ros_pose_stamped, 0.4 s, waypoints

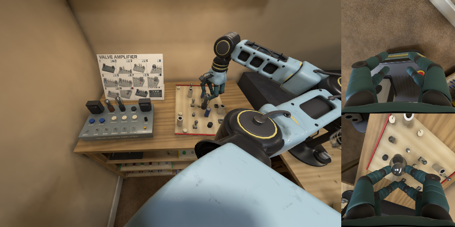R 253 -505 1030, -1 -1 -100, 96 -29 0, 23, tips 19 -19 130, 19 20 131, -19 5 126, -19 -6 126. L 50 316 418, -10 0 -99, 98 -17 -10, 40, tips 19 28 131, 19 -28 131, -19 -28 131, -19 27 131. Base. Head -47 50. Camera 102 -57 1399, 44 -47 -77, -73 -68 0
right_pose: {position: {x: 0.2532, y: -0.5048, z: 1.0301}, orientation: {x: 0.803, y: 0.596, z: -0.005, w: 0.002}}
right_gripper: {position: 0.0225}
right_thumb: {thumb_x: 0.0185, thumb_y: -0.0188, thumb_z: 0.1302}
right_index: {index_x: 0.0186, index_y: 0.0200, index_z: 0.1306}
right_middle: {middle_x: -0.0186, middle_y: 0.0049, middle_z: 0.1260}
right_ring: {ring_x: -0.0186, ring_y: -0.0060, ring_z: 0.1262}
left_pose: {position: {x: 0.0503, y: 0.3158, z: 0.4181}, orientation: {x: -0.765, y: -0.642, z: 0.038, w: 0.033}}
left_gripper: {position: 0.0402}
left_thumb: {thumb_x: 0.0186, thumb_y: 0.0280, thumb_z: 0.1313}
left_index: {index_x: 0.0186, index_y: -0.0283, index_z: 0.1313}
left_middle: {middle_x: -0.0186, middle_y: -0.0276, middle_z: 0.1314}
left_ring: {ring_x: -0.0186, ring_y: 0.0275, ring_z: 0.1314}
base: {forward: 0.0000, left: 0.0000, turn_left: 0.000}
head: {pan: -0.822, tilt: 0.874}

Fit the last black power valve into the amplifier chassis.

right_pose: {position: {x: 0.3934, y: -0.4065, z: 1.0605}, orientation: {x: 0.629, y: 0.777, z: 0.001, w: 0.001}}
right_gripper: {position: 0.0076}
right_thumb: {thumb_x: 0.0185, thumb_y: -0.0004, thumb_z: 0.1227}
right_index: {index_x: 0.0186, index_y: -0.0093, index_z: 0.1173}
right_middle: {middle_x: -0.0186, middle_y: -0.0086, middle_z: 0.1183}
right_ring: {ring_x: -0.0186, ring_y: 0.0080, ring_z: 0.1181}
left_pose: {position: {x: 0.0507, y: 0.3157, z: 0.4180}, orientation: {x: -0.765, y: -0.642, z: 0.039, w: 0.033}}
left_gripper: {position: 0.0401}
left_thumb: {thumb_x: 0.0186, thumb_y: 0.0282, thumb_z: 0.1313}
left_index: {index_x: 0.0186, index_y: -0.0279, index_z: 0.1316}
left_middle: {middle_x: -0.0186, middle_y: -0.0281, middle_z: 0.1316}
left_ring: {ring_x: -0.0186, ring_y: 0.0280, ring_z: 0.1317}
